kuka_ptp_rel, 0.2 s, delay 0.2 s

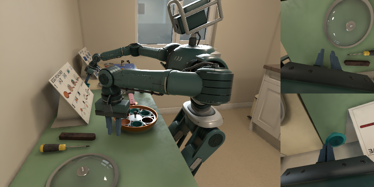R joints 98 48 -115 50 -73 50 0, 664 -467 87, 47 0 -88, 0 100 0, 2. L joints 119 63 -117 104 -78 86 -73, 441 329 147, 0 0 -100, 93 -36 0, 21. Torso joints 380. Base. Camera 420 859 514, -13 -91 -38, -99 14 0

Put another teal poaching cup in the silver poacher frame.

R: PTP_REL {A1 0.37, A2 0.30, A3 -0.13, A4 0.67, A5 -0.29, A6 0.09, A7 0.42}
R: GRIP(0.3)
